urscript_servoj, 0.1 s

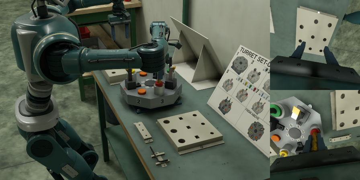R joints 94 32 -92 98 93 -89 67, 462 -111 166, 0 0 -100, -1 -100 0, 16. L joints 94 66 -83 108 95 -99 -48, 425 320 212, 0 0 -100, -100 1 0, 61. Torso joints 404. Base. Camera -49 -1308 798, 28 84 -47, 94 -34 -4
servoj([1.6391, 0.5621, -1.6095, 1.7189, 1.6273, -1.5607, 1.1683]) # right
rq_move(219) # right
servoj([1.6392, 1.1553, -1.4560, 1.8861, 1.6540, -1.7301, -0.8429]) # left
rq_move(114) # left
set_torso([0.404])
set_base([0.000, 0.000, 0.0000])

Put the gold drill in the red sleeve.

servoj([1.6204, 0.5607, -1.6175, 1.7217, 1.6085, -1.5448, 1.1722]) # right
rq_move(238) # right
